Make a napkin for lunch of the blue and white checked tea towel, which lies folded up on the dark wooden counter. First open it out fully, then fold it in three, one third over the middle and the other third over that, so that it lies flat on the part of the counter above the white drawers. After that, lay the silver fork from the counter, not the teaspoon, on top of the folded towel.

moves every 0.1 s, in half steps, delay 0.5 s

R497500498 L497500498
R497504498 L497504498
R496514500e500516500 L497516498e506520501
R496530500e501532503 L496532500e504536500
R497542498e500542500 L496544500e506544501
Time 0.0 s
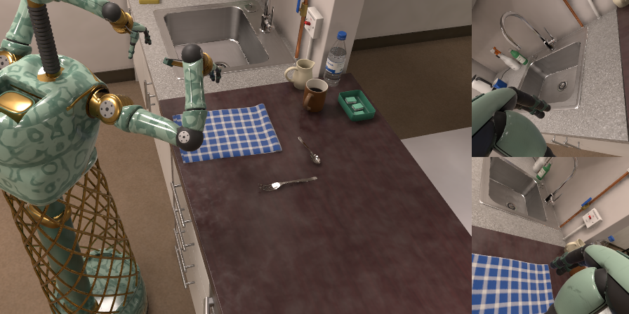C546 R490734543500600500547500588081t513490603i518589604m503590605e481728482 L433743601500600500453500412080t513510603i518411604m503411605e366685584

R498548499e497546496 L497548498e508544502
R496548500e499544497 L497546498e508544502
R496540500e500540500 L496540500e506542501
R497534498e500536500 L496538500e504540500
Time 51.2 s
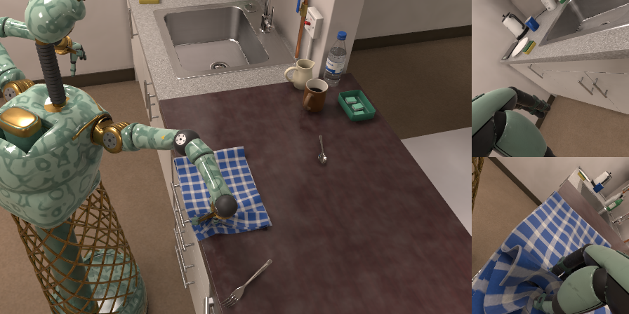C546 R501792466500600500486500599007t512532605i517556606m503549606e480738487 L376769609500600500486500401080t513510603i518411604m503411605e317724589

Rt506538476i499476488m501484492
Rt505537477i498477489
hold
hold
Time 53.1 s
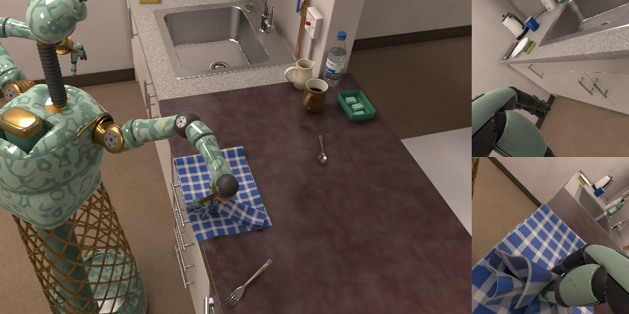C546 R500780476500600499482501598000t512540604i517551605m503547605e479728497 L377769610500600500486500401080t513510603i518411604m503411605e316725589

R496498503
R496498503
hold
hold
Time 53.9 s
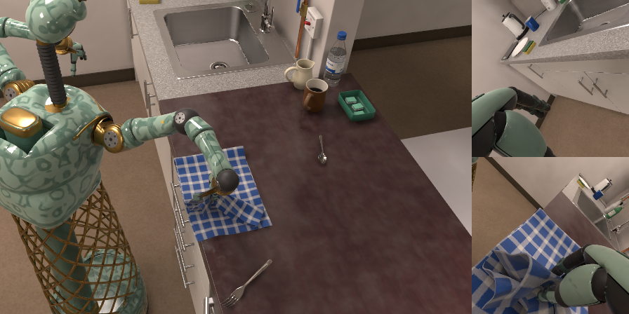C546 R500779476500600500482500598000t512540604i517551605m503547605e479728497 L377769609500600500486500401080t513510603i518411604m503411605e316724589

R493484521501498498500e488476514
R489468544501494498500e479458534
R485456563498490499500e472452546
R485448576499488502500e465452554
R484444583502488501500e460456551
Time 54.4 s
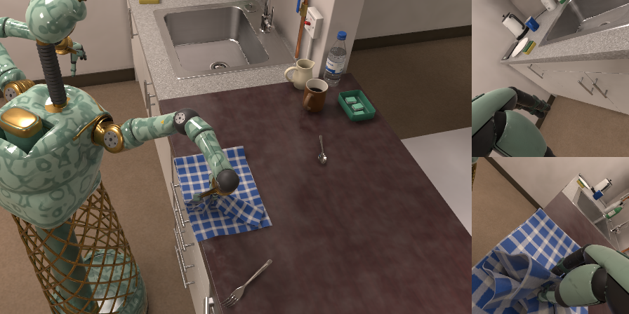C546 R500779476499600500482500598000t512540604i517551605m503547605e479728497 L377769609500600500486500401080t513510603i518411604m503411605e316724589

R481446583502488501500e457460549
R480450585502488501500e456470551
R479454587502486501500e452472544
R478458589503486499500e452476540
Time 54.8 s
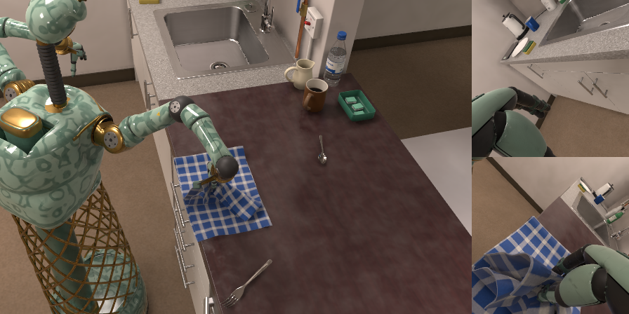C546 R498772487500600499477501597000t512540604i517551605m503547605e472717507 L377769609500600500486500401080t513510603i518411604m503411605e316724589

R477458590503486499500e454480534
R477460590502484501500e460486530
R477462590502484501500e463490525
R473470593501486498500e463496530
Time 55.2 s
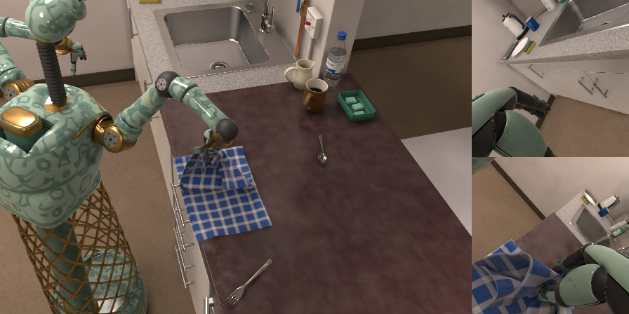C546 R495760507500600499467501595000t512540604i517551605m503547605e462709518 L377769609500600500486500401080t513510603i518411604m503411605e316724589

R469480593499486497500e464500532
R464496592497486496500e464502535
R462512593496486495500e465508542
R461526590494486494500e468512541
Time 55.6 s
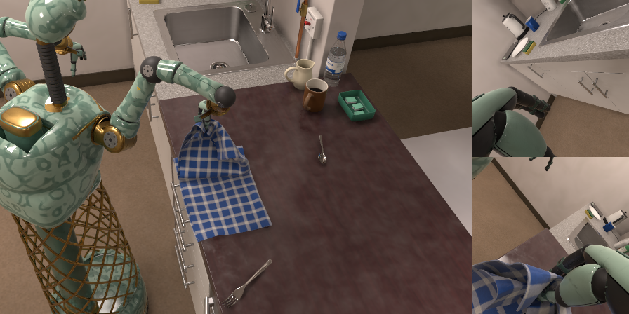C546 R490751527500600498456501590000t512540604i517551605m503547605e452706526 L377769609500600500486500401080t513510603i518411604m503411605e316724589

R463536587494488494500e471514536
R462544580494490494500e474514529
R462554575492490493500e480516528
R464560572492492493500e486514524
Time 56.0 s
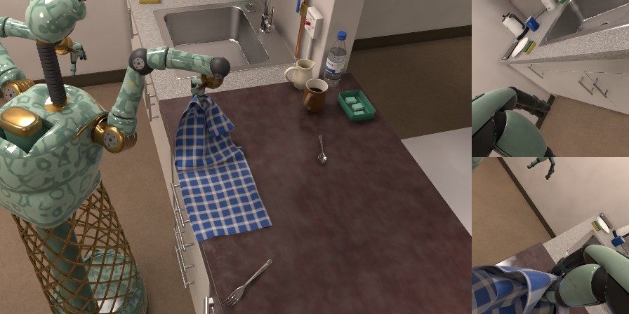C546 R484749548503600495447506584000t513540604i517551605m503547605e443706534 L377769609500600500486500401080t513510603i518411604m503411605e316724588

R465564570493494492500e495514520
R467570567495496493500e500518521
R470574561495500493500e508522523
R473576552497500494500e517522523
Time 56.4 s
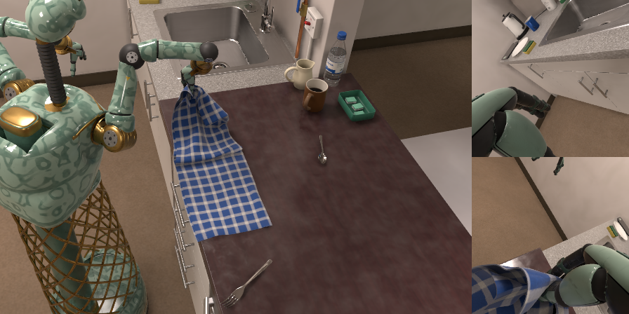C546 R475758567508599488440514578000t513540604i517551605m503547605e436709541 L376769610500600500486500401080t513510603i518411604m503411605e316724588

R477574545497500496500e519526524
R484562532e520526522
R488548521e517520514
R494526510503500499500e512512507
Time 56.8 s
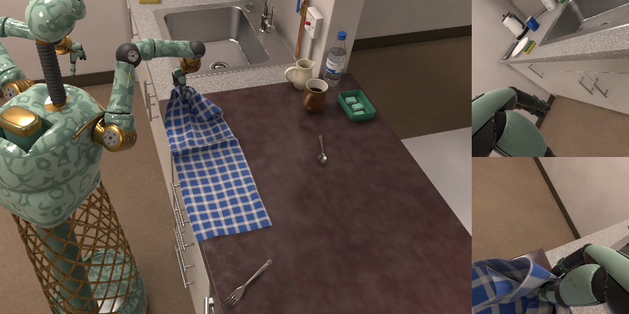C546 R468773582515597481437524574000t513540604i517551605m503547605e436713546 L376769610500600500486500401080t513510603i518411604m503411605e316724588

hold
hold
hold
hold
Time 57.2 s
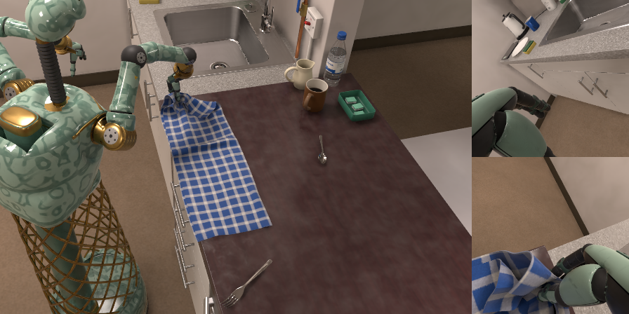C546 R464788591517596478438528573000t513540604i517551605m503547605e439718550 L376769610500600500486500401080t513510603i518411604m503411605e316724588

hold
R503500495
R504502493
hold
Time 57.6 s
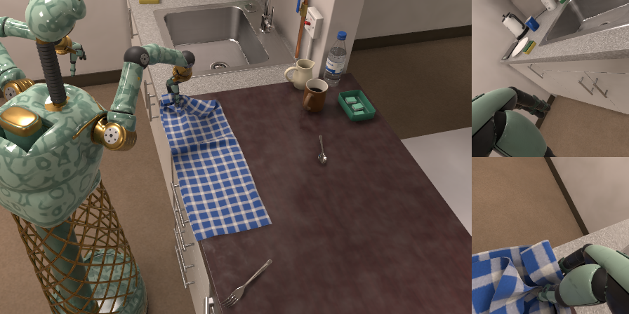C546 R463790592518596479438528574000t513540604i517551605m503547605e439718550 L376769609500600500485500401080t513510603i518411604m503411605e316724588

hold
hold
Rt504529483i499481492m501489494
Rt502508495i500492497m501498498
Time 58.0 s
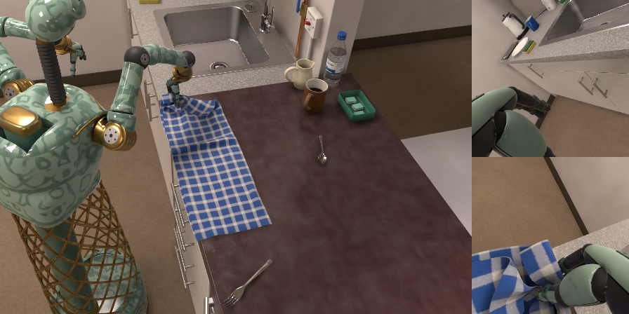C546 R463790592518596479438528574000t513540604i517551605m503547605e439718550 L376769610500600500486500401080t513510603i518411604m503411605e316724588

Rt501487500i501503500m501507500
Rt501482500i502505501m501510500
Rt500481500i502507501m501511500
Rt500488500i501504501m500505500
Rt500496500
Rt500499500i500501500m500501500
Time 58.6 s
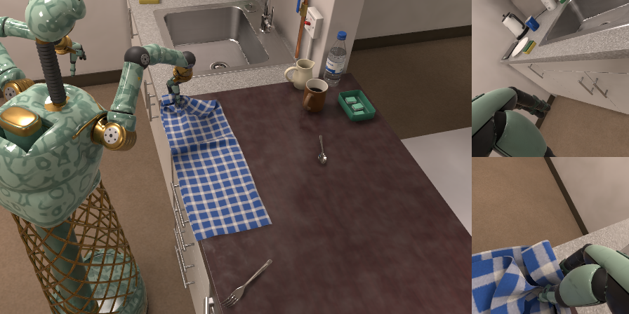C546 R463790592518596479438528574000t512539604i516551605m502547605e440718550 L376769610500600500486500401080t513510603i518411604m503411605e316724588

R499500502503502502500
R497502510508504507500
R495504513511504509500
R494502515511506509500
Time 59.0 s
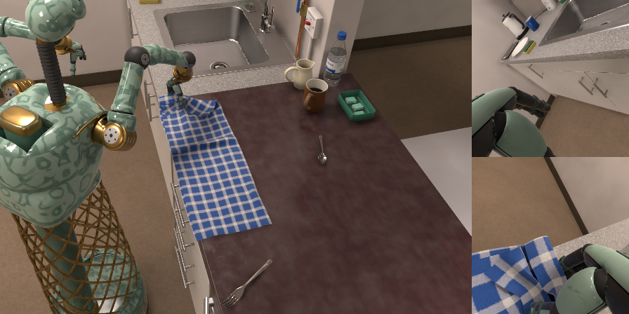C546 R464790592518596479438528574023t513521604i518557605m503557605e440718550 L376769610500600500486500401080t513510603i518411604m503411605e316724588

R495502518511506509500m500499500
R493502521511506509500
R492500523511508509500
R492498523510508506500t500498500i500502500m500502500
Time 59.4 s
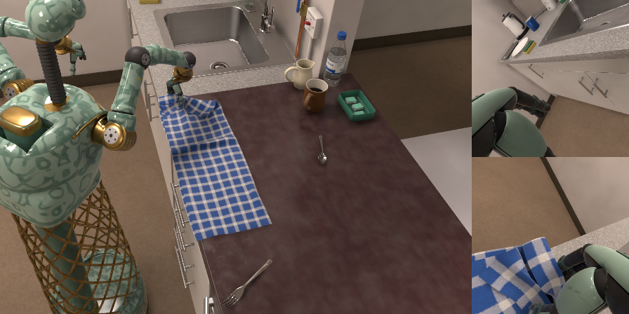C546 R463790594514597482439523576025t513521604i518558605m503558605e441718550 L376769610500600500486500401080t513510603i518411604m503411605e316724588

R494484522507506504500
R499464522505504503500
R516452512505510503500
R534448496507522504500
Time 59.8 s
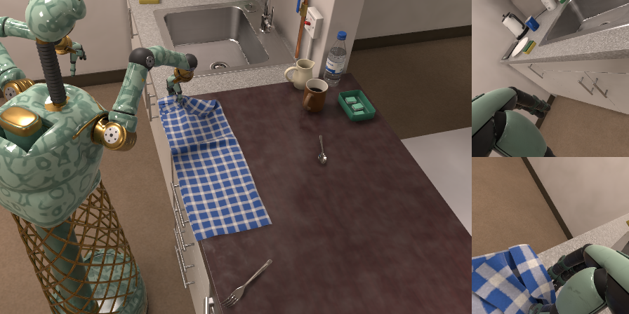C546 R461791599507599490441513580024t513521604i518558605m503558605e443719550 L376769610500600500486500401080t513510603i518411604m503411605e316724588

R542452487509526505500
R539460483509526505500
R526476487505518503500
R510492494
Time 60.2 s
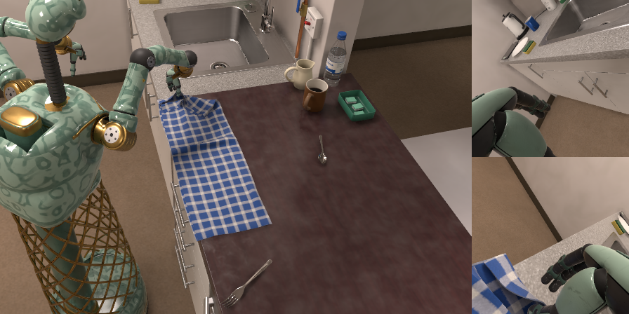C546 R461785605504600494445507583028t513519604i518560605m503559605e443719550 L376769610500600500486500401080t513510603i518411604m503411605e316724588

hold
hold
hold
hold
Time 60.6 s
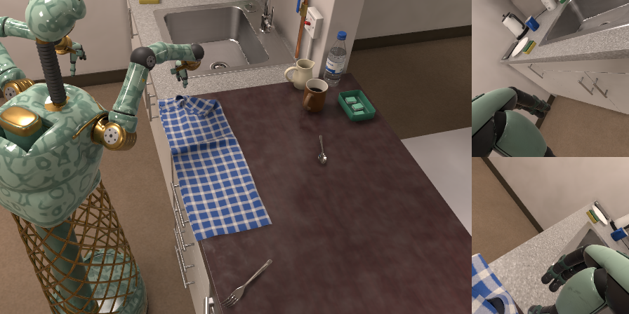C546 R469776603500600500462500592028t513519604i518560605m503560605e445715546 L376769609500600500485500401080t513510603i518411604m503411605e316724588

hold
R499500493
hold
hold
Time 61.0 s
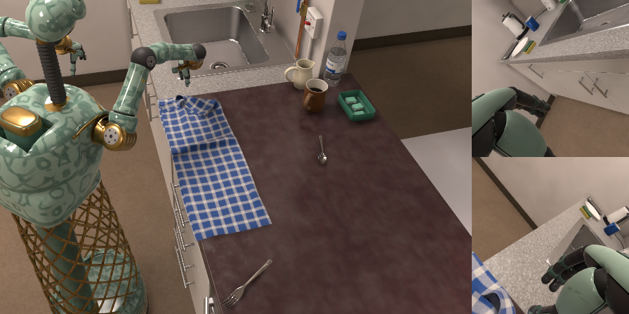C546 R469775603500600500463500593028t513519604i518560605m503560605e445715546 L376769610500600500486500401080t513510603i518411604m503411605e316724588

R512502479500504500500t500499500i500501500m500501500
R528506458500508500500
R542508441500510500500e526488471
R548512431500510500500
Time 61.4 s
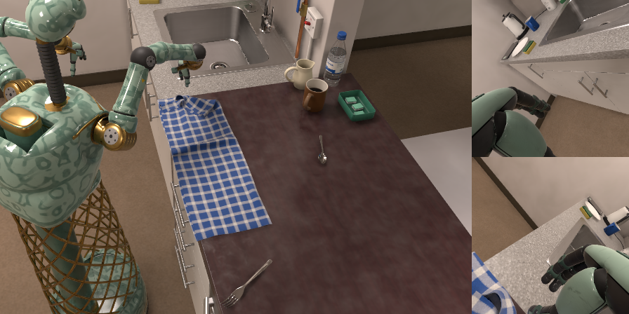C546 R469775603500600500463500593028t513519604i518560605m503560605e445715545 L376769609500600500486500401080t513510603i518411604m503411605e316724588

R545522431500510500500
R539530439498510499500
R529530452498508499500
R519524467498506499500
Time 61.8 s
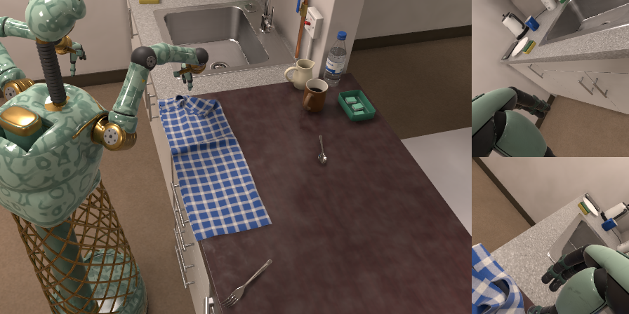C546 R475776596500600500468500595030t513518604i518561605m503560605e447712541 L376769610500600500486500401080t513510603i518411604m503411605e316724588

R508514482
R502504492500502500500
hold
hold
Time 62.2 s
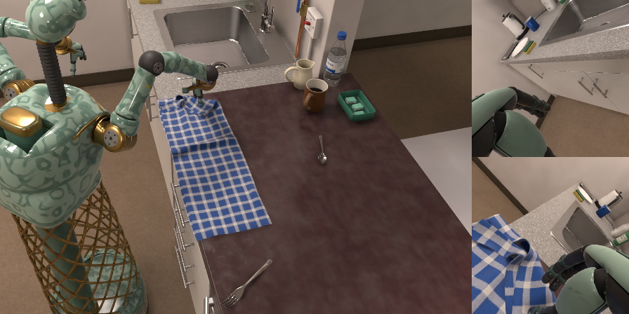C546 R484782582500600500474500597030t513518604i518561605m503561605e453711535 L377769609500600500485500401080t513510603i518411604m503411605e316724588

hold
hold
R498500499
R497500501
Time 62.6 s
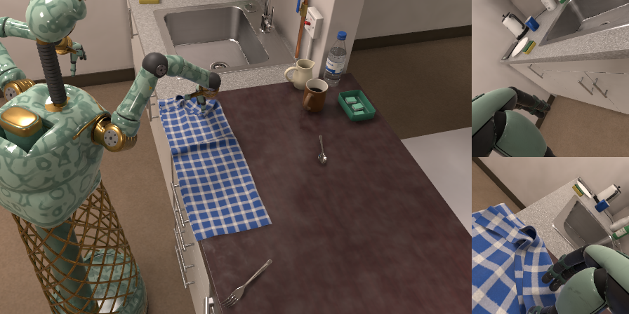C546 R485784580500600500476500597030t513518604i518561605m503561605e455711534 L376769609500600500486500401080t513510603i518411604m503411605e316724588

hold
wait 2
R502504497501492498500
R505510496501484498500
R506512497502482501500
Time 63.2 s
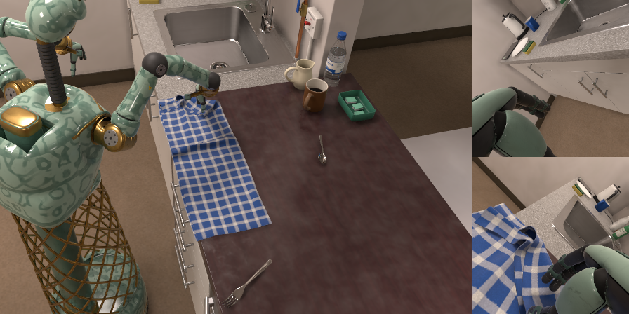C546 R485784581500600500476500597030t513518604i518561605m503561605e454711535 L376769609500600500486500401080t513510603i518411604m503411605e316724588

R506512497502482501500
R506512497502482501500
R505512498502482501500
R504512497500484500500
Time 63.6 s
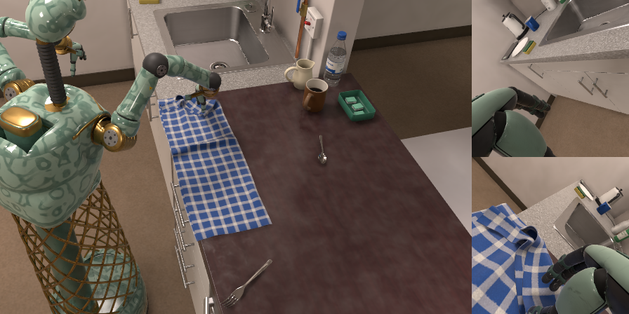C546 R485785580500600500470500596030t513518604i518561605m503561605e456712535 L376769609500600500486500401080t513510603i518411604m503411605e316724588

R504514497500488500500
R502518497
R499520497500498500500
R497514498
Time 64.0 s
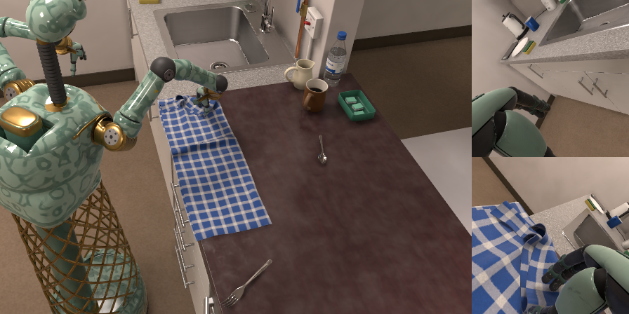C546 R487788581499600501457498590030t513518604i518561605m503561605e461716536 L377769609500600500486500401080t513510603i518411604m503411605e316724588

hold
hold
hold
Rt500503500i500496500m500497500
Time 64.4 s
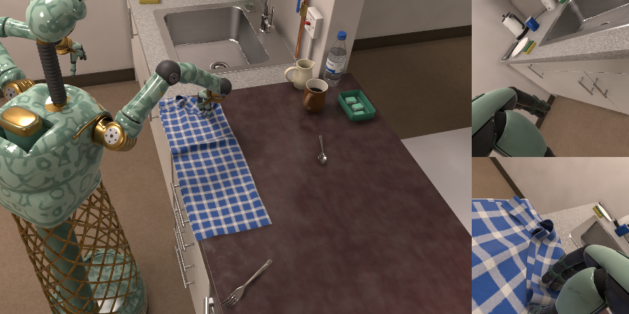C546 R488791580499600501452499588030t513518604i518561605m503561605e463719537 L377769609500600500486500401080t513510603i518411604m503411605e316724588

R499502497t500504500m500496500
Ri500495500m500496500
Rt500504500i500495500m500496500
Ri500495500m500496500
Rt500503500i500495500m500496500
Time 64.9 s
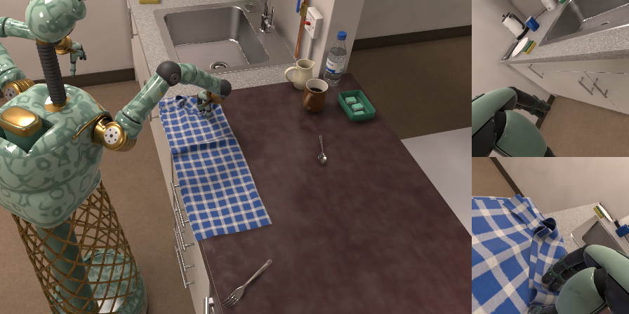C546 R488792580499600501452498588029t513518604i518560605m503560605e463719537 L376769609500600500486500401080t513510603i518411604m503411605e316724588

Rt500503500i500494500m500496500
Rt500503500i500494499m500496500
Rt500503500i500493499m500496500
Rt500504500i500494499m500495500
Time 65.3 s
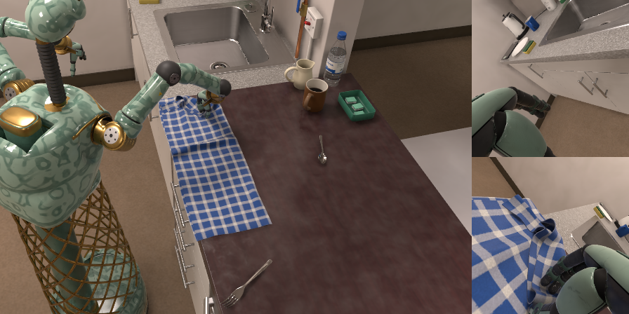C546 R487792581499600501452498588019t513523604i518555605m503555605e463719537 L376769610500600500486500401080t513510603i518411604m503411605e316724588

Rt500504500i500495500m500495500
Rt500504500i500495500m500495500
Rt500505500i500495500m500495500
Ri500494499m500495500
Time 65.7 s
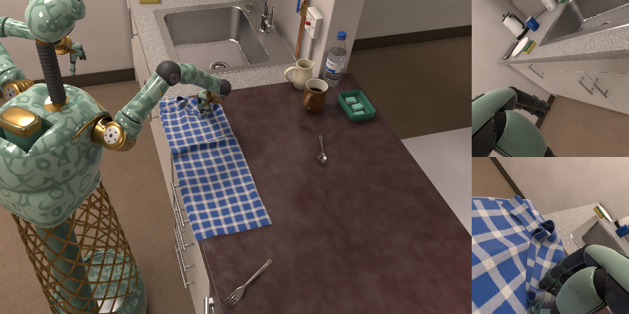C546 R487792581499600501452498588012t513526604i518550605m503550605e463720537 L376769610500600500486500401080t513510603i518411604m503411605e316724588

Rt501505500i500494499m500495500
Rt501506500i500494499m500494500
Rt501507499m500499499
Rt502517494i499490496m501493497
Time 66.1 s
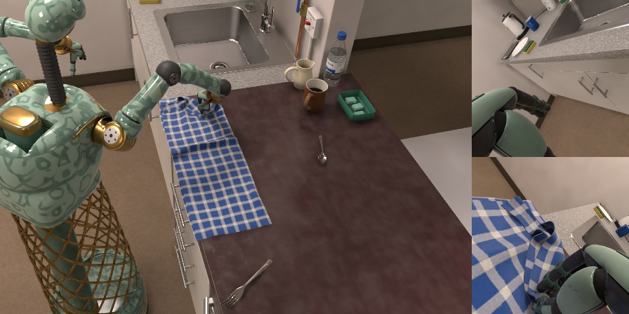C546 R487792581499600501452498588004t512529604i518545606m503545605e463719537 L376769610500600500486500401080t513510603i518411604m503411605e316724588

R502504497500500500500t504532485i497481490m501488493
Rt506540475i495475484m501484491
Rt506540476i495476485m501485491
hold
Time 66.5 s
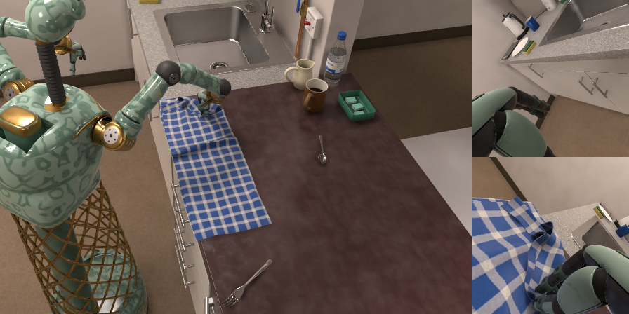C546 R487791580499600501452499588000t512530606i518541605m503542606e463719537 L376769609500600500486500401080t513510603i518411604m503411605e316724588

R499504497
Ri496476485
hold
hold
hold
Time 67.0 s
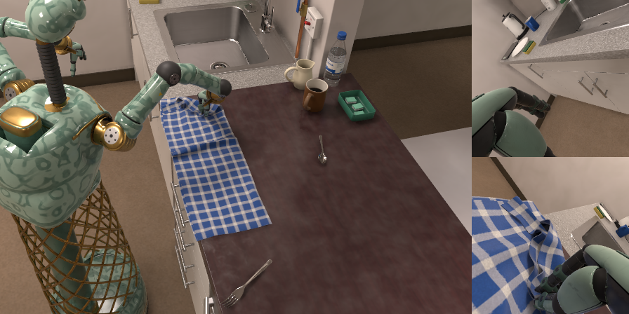C546 R488792580499600501451499587000t511532605i518540605m503542606e463720537 L376769609500600500486500401080t513510603i518411604m503411605e316724588

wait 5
R501486507500502500500
R501470514498504499500
R501458519498506499500e488494505
R498456520498506499500e491496504
R499472511e494500506
hold
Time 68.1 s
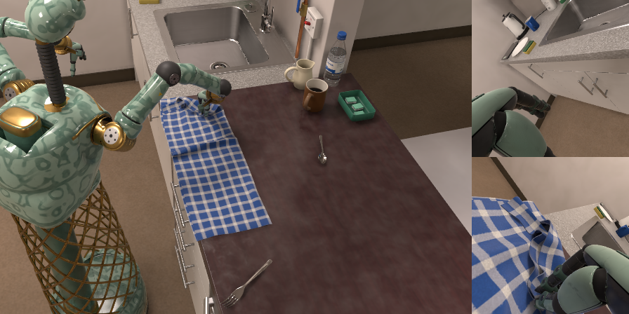C546 R488791581499600501452499588000t511532605i518540605m503542606e463719537 L376769609500600500486500401080t513510603i518411604m503411605e316724589

hold
hold
hold
hold
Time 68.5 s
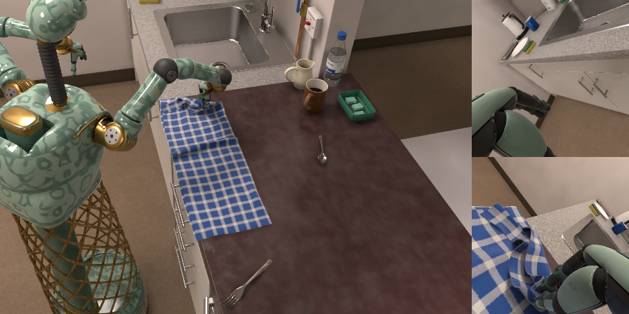C546 R488783585500600499455500589000t511533605i518540605m503541606e460718538 L377769610500600500486500401080t513510603i518411604m503411605e316724588

R502486517504506500500
R506472538508512502500
R508470555510518503500
R510478568513520505500
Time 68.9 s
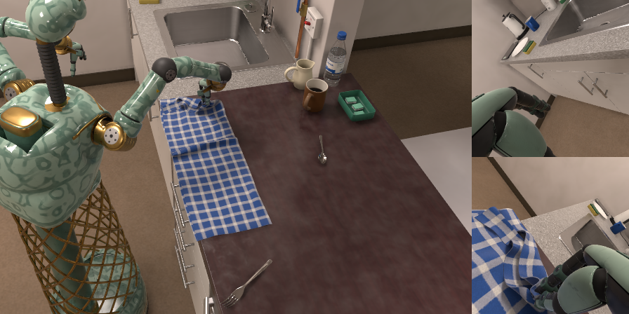C546 R488783585500600500455500589000t511533605i518540605m503541606e460718538 L377769609500600500486500401080t513510603i518411604m503411605e316724588

R510502577515520506500
R510526577516520504500
R510544568514518503500
R508552555512516502500
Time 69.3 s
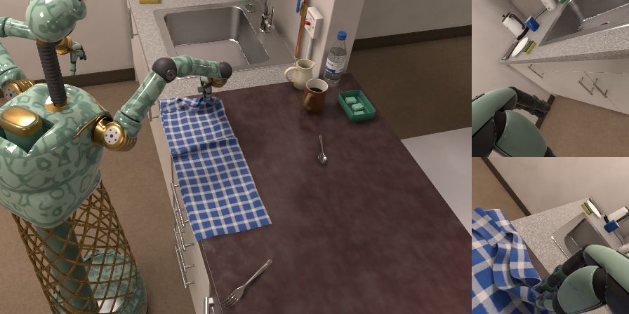C546 R490779591499600503461497592000t511533605i518540605m503541606e460720540 L376769609500600500486500401080t513510603i518411604m503411605e316724588

R506548538512512500500
R503538523509508500500
R500522509504506500500
hold
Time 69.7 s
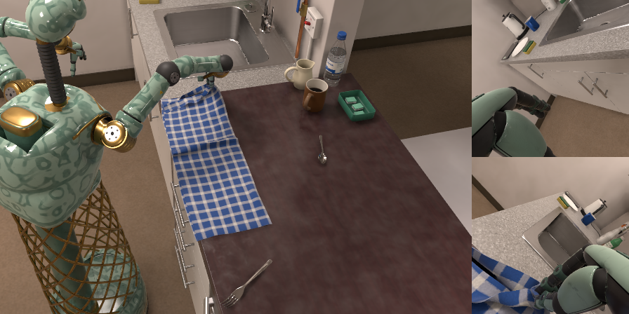C546 R492781609496599513475486596000t511533605i518540605m503541606e463731547 L376769610500600500486500401080t513510603i518411604m503411605e316724588

R497500496503500499500
hold
hold
hold
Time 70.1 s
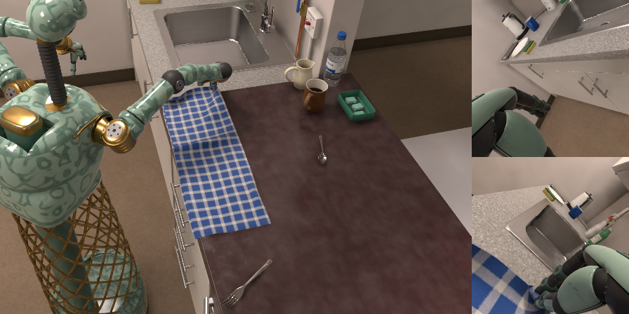C546 R494790617496598520483480596000t511533605i518540605m503541606e464738550 L377769609500600500486500401080t513510603i518411604m503411605e316724588

hold
R496500495
R495500493
hold
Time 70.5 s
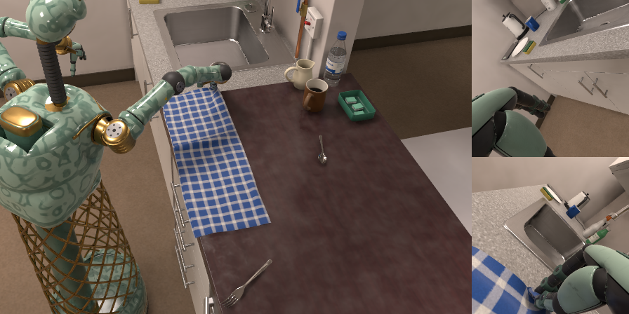C546 R494790618496598521483479596000t511533605i518540605m503541606e464738550 L376769609500600500486500401080t513510603i518411604m503411605e316724588

hold
hold
hold
hold
hold
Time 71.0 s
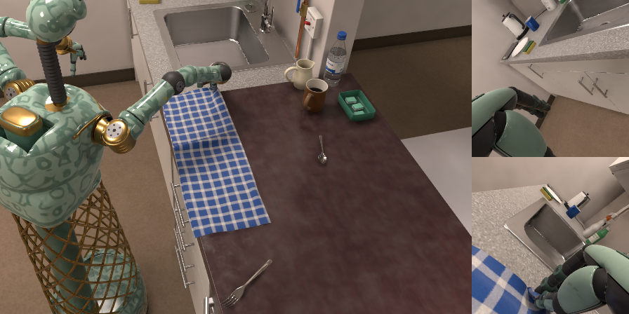C546 R494790617496598521483479596000t511533605i518540605m503541606e464738550 L376769609500600500486500401080t513510603i518411604m503411605e316724588

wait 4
Rt506535480i497479488m502488493
Rt504519491i499493496m501498497
Rt502498498i500511501m501510499
Rt502491500i500515501m500515501
Rt501489500i499516500m501514500
Rm500508500
Rt500496500i499503499m500502499
Ri500499500m500499500
R494500503t500499500i500499500m500500501
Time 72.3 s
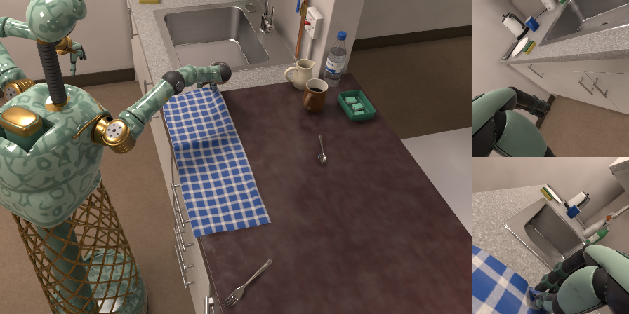C546 R494790617496598521483479596004t513531604i518548605m503549605e464738550 L376769609500600500486500401080t513510603i518411604m503411605e316724588

R489502519
R487496523m500501500
R488484516
R487466502498498499500
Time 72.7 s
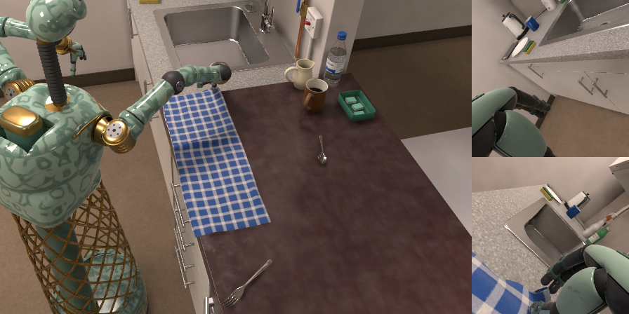C546 R494790617496598521483479596021t513523604i518556605m503556605e464738550 L376769609500600500486500401080t513510603i518411604m503411605e316724588

R486446483497496498500
R484440468494494499500
R483446461491490500500
R486464467492492498500
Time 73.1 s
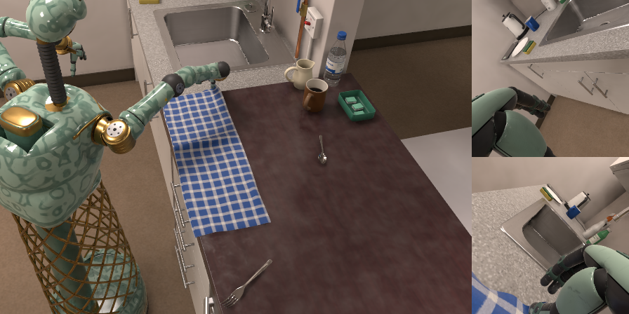C546 R492789622496598520483479596022t513522604i518556605m503557605e464742552 L376769610500600500486500401080t513510603i518411604m503411605e316724588

R492486482
R497498494497498501500
R498502495
R498502495
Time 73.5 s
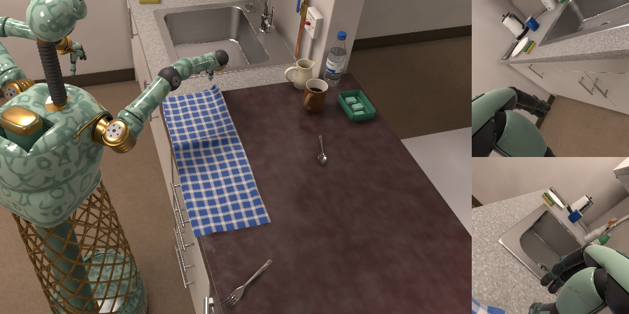C546 R490777618496599516478484596022t513522604i518556605m503557605e461733550 L376769609500600500486500401080t513510603i518411604m503411605e316724588

R501498482500502500500t500491500i500509500m500509500
R508496457498504499500t500483500i500517500m500517500e502470480
R517496432497504498500i500516500m500515500
R524494412496506500500
